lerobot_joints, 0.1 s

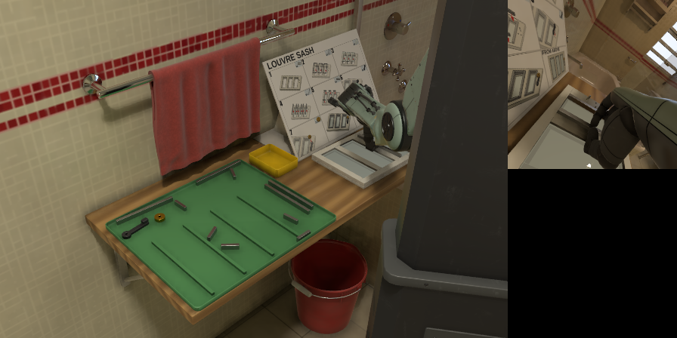R joints -19 24 55 -45 -63 81, 702 84 18, 12 -7 -99, 69 -71 13, 0, tips 22 46 127, 25 68 130, 8 54 76, -13 52 67. Torso joints 761. Base. Camera -695 204 832, 82 15 -55, 18 -98 0
{"j1.pos": -19.3, "j2.pos": 23.8, "j3.pos": 55.3, "j4.pos": -44.5, "j5.pos": -63.1, "j6.pos": 80.9, "grip.pos": 0, "thumb_x.pos": 22.3, "thumb_y.pos": 45.9, "thumb_z.pos": 127.2, "index_x.pos": 24.9, "index_y.pos": 68.4, "index_z.pos": 130.0, "middle_x.pos": 8.2, "middle_y.pos": 53.7, "middle_z.pos": 75.8, "ring_x.pos": -13.5, "ring_y.pos": 51.6, "ring_z.pos": 67.2, "t1.pos": 760.5, "forward.pos": 0.0, "left.pos": 0.0, "turn_left.pos": 0.0}

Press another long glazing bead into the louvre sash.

{"j1.pos": -19.2, "j2.pos": 24.0, "j3.pos": 54.4, "j4.pos": -44.0, "j5.pos": -62.7, "j6.pos": 81.0, "grip.pos": 0, "thumb_x.pos": 24.2, "thumb_y.pos": 49.1, "thumb_z.pos": 126.8, "index_x.pos": 25.8, "index_y.pos": 62.3, "index_z.pos": 127.5, "middle_x.pos": 8.2, "middle_y.pos": 52.9, "middle_z.pos": 76.4, "ring_x.pos": -13.4, "ring_y.pos": 50.8, "ring_z.pos": 67.8, "t1.pos": 760.0, "forward.pos": 0.0, "left.pos": 0.0, "turn_left.pos": 0.0}
